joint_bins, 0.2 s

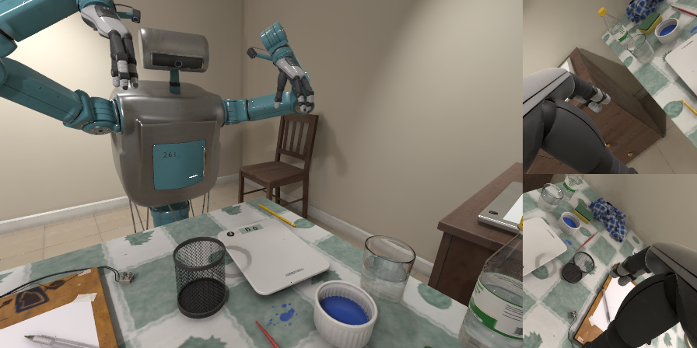R joints 146 50 -71 109 -84 107 -121, 486 -221 351, -1 0 -100, 100 3 -1, 96, tips 15 -12 123, 21 106 124, 4 106 125. L joints 121 43 -51 111 79 -115 59, 527 211 302, 0 0 -100, -100 0 0, 96, tips 15 12 123, 21 -106 124, 4 -106 125. Torso joints 105. Camera 1081 -334 346, -74 59 -32, 62 79 3

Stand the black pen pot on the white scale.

114 124 117 119 111 109 115 255 128 128 128 128 128 128 128 128 128 127 128 128 128 128 129 128 255 128 128 128 128 128 128 128 128 128 129
